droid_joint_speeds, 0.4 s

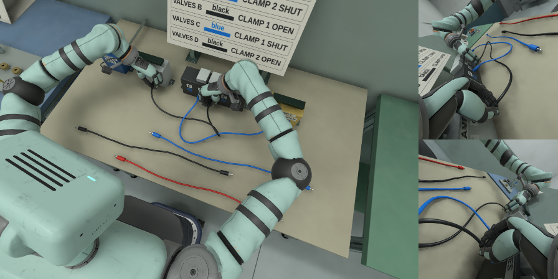R joints 96 53 -63 78 142 -86 -25, 595 -88 46, -1 0 -100, -5 100 0, 8, tips 11 29 104, 19 50 105, 5 50 105. L joints 91 58 -58 80 138 -85 -19, 603 136 44, -2 0 -100, -11 99 0, 8, tips 14 -29 104, 20 -50 105, 7 -49 105. Torso joints 129. Base. Camera 228 -218 687, 35 12 -93, 33 -94 0

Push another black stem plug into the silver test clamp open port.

[0.01, -0.03, 0.00, -0.06, 0.01, -0.02, -0.02, 1.00, 0.000, 0.000, 0.000, 0.000, 0.000, 0.000, 0.000, 0.000, 0.000, 0.01, -0.03, 0.00, -0.06, 0.01, -0.02, -0.02, 1.00, -0.004, 0.001, 0.002, 0.000, 0.000, 0.000, 0.000, 0.000, 0.000, 0.000, -0.001, 0.000, 0.000]
